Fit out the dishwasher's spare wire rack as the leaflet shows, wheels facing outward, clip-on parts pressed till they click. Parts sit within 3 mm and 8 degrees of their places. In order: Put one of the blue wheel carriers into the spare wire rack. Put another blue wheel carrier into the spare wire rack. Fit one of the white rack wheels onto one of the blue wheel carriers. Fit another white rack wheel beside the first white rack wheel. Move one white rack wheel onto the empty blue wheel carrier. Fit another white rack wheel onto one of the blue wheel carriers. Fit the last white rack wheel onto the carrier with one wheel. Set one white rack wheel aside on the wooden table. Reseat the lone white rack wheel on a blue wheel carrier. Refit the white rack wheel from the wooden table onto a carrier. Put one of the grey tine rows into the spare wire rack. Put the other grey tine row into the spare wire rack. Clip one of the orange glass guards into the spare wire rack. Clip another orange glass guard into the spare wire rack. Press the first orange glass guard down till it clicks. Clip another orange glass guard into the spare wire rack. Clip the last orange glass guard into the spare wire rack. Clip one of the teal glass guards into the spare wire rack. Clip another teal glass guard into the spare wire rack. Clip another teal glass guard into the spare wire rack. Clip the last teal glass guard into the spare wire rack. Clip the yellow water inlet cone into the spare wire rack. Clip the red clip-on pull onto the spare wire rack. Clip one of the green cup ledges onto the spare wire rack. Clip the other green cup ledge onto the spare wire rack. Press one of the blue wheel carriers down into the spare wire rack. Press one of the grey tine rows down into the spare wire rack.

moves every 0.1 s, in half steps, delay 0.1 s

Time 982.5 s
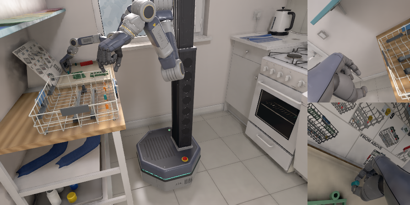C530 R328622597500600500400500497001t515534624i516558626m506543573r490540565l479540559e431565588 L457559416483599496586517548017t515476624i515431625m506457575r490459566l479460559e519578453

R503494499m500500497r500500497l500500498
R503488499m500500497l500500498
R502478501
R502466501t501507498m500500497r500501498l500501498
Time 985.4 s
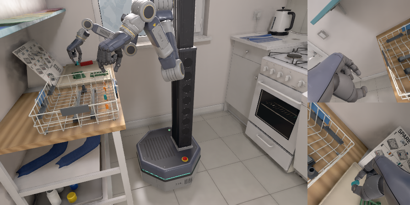C530 R376587539500600500411500455001t516535625i516558626m506544567r490542560l479541554e456580577 L457559415483599496586517548017t515476624i515431625m506457575r490459566l479460559e519578453

R562496421500482500500
R562496421498482499500
R563494419498482499500
R564494418500482500500
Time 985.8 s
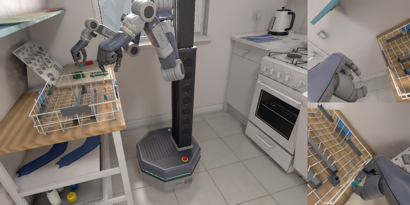C530 R390586521499600500418500443001t516535625i516558626m506544567r490542560l479541554e460581575 L457559415483599496586517548017t515476624i515431625m506457575r490459566l479460559e519578453

R563496419500482500500
R564500422498482499500
R567500421498480499500
R567498421500480500500
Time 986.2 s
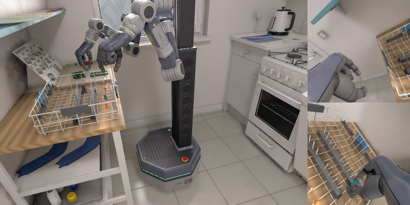C530 R403586503500600500426500432001t516535625i516558626m506544567r490542560l479541554e460580571 L457559415483599496586517548017t515476624i515431625m506457575r490459566l479460559e519578453

R565496420500482500500
R562496421498482499500
R563498424498482499500
R562502426498482499500
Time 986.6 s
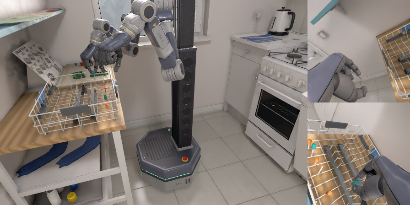C530 R418585485500600501437500422001t516535625i516558626m506544567r490542560l479541554e458578564 L457559415483599496586517548017t515476624i515431625m506457575r490459566l479460559e519578453

R560512431498484499500
R553524441500486500500
R534538465
R513546491497496501500
